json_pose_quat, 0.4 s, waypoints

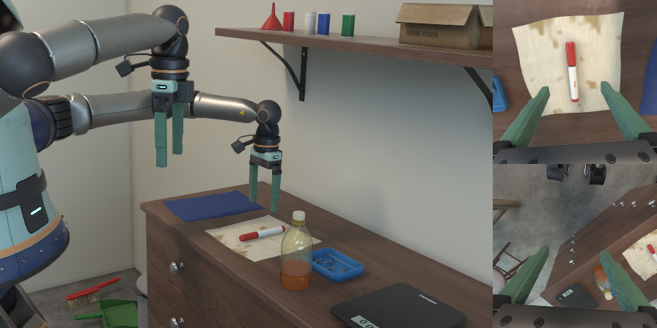R 410 14 312, 0 0 -100, 0 100 0, 80. L 528 407 94, 0 -2 -100, -71 70 -1, 80. Camera 727 -935 581, -17 95 -28, 98 19 3
{"right": {"position": [0.410, 0.014, 0.312], "rotation": [0.000, 0.000, 1.000, 0.000], "gripper": 0.080}, "left": {"position": [0.528, 0.407, 0.094], "rotation": [0.005, 0.386, -0.922, 0.006], "gripper": 0.080}}

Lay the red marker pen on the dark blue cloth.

{"left": {"position": [0.530, 0.403, 0.024], "rotation": [0.004, 0.382, -0.924, 0.006], "gripper": 0.042}}
